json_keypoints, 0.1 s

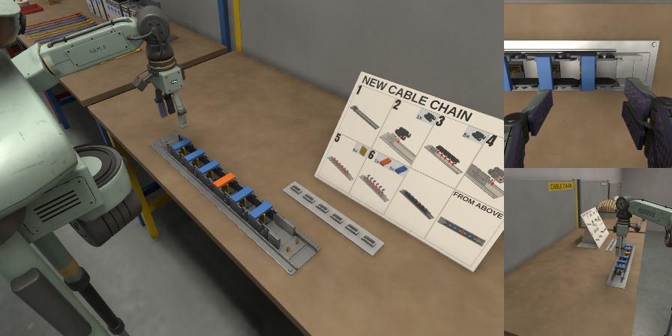R 515 220 150, 0 0 -100, 0 100 0, 73. Base. Camera 185 -506 643, 47 57 -67, 75 -66 -4
{"arm": {"points": [514.6, 219.6, 269.9, 515.0, 173.4, 149.8, 515.2, 266.4, 150.0]}, "base": [0.0, 0.0, 0.000]}

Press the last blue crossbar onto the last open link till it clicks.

{"arm": {"points": [514.4, 219.2, 303.0, 514.9, 169.8, 182.9, 515.0, 269.4, 183.2]}}
